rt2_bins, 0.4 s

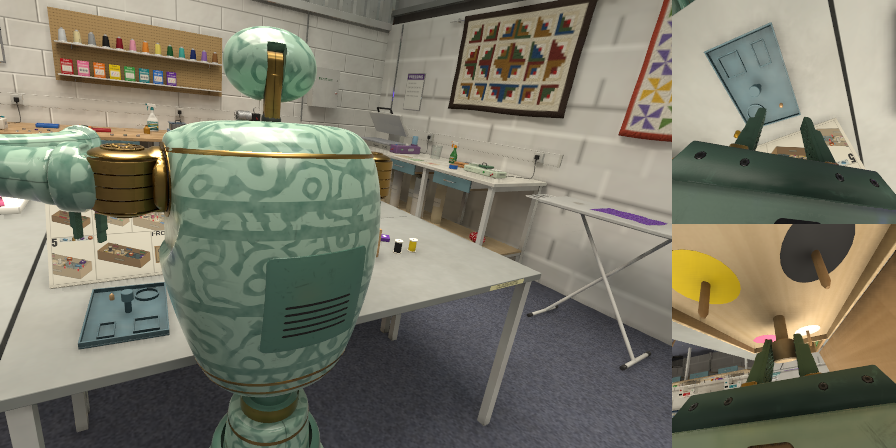R 558 -265 965, -4 -71 -71, 100 -5 0, 27. L 400 300 1011, 0 0 -100, 64 77 0, 49. Base. Camera -590 285 1368, 78 -54 -31, -54 -84 10

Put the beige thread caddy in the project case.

0 128 128 120 128 128 128 255 128 128 128 128 128 128 141 128 128 128
